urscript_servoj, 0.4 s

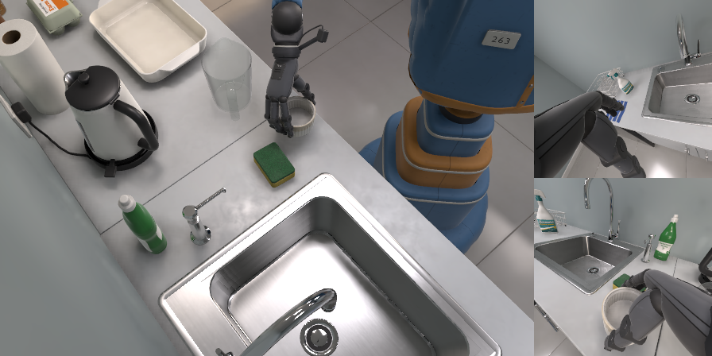R joints 90 139 -128 135 61 -16 44, 215 -450 948, 25 43 -87, 86 -50 -1, 85, tips 16 0 124, 29 103 124, 6 99 124, -17 97 121. L joints 121 13 -85 105 -98 95 -89, 431 -22 1260, 0 0 -100, -100 0 0, 96, tips 17 13 122, 29 -106 123, 6 -107 125, -18 -107 121. Torso joints 426. Camera 872 -413 1910, -45 -9 -89, -11 99 -4
servoj([1.5724, 2.4226, -2.2286, 2.3635, 1.0570, -0.2750, 0.7720]) # right
rq_move(29) # right
set_thumb([0.016, 0.000, 0.124]) # right
set_index([0.029, 0.103, 0.124]) # right
set_middle([0.006, 0.099, 0.124]) # right
set_ring([-0.017, 0.097, 0.121]) # right
servoj([2.1154, 0.2262, -1.4847, 1.8349, -1.7018, 1.6596, -1.5452]) # left
rq_move(0) # left
set_thumb([0.017, 0.013, 0.122]) # left
set_index([0.029, -0.106, 0.123]) # left
set_middle([0.006, -0.107, 0.125]) # left
set_ring([-0.018, -0.107, 0.121]) # left
set_torso([0.426])

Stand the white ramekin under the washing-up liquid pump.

servoj([1.6604, 2.4389, -2.2468, 2.3572, 1.0070, -0.3424, 0.8207]) # right
rq_move(71) # right
set_thumb([0.018, 0.013, 0.125]) # right
set_index([0.028, 0.096, 0.126]) # right
set_middle([0.006, 0.092, 0.124]) # right
set_ring([-0.017, 0.098, 0.121]) # right
